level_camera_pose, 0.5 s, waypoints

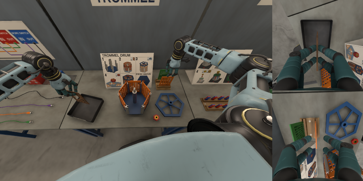R 250 488 481, 0 100 -1, 0 -1 -100, 30, tips 19 -23 131, 19 23 131, -19 23 131, -19 -23 131. L -380 453 291, 0 100 0, 26 0 97, 0, tips 19 6 131, 19 -8 130, -19 -8 130, -19 6 130. Base. Camera 694, 0 83 55, 100 0 0
R562622370500600499500499400030t500500500i500500500m500500500r500500500 L405613323500600500526500597000t500500500i500500500m500500500r500500500 B500500500

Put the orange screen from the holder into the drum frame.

R562622371500600500502500400024t500505500i500495500m500495500r500505500 L405613322500600500526500597000t500486493i500525485m500522487r500479488
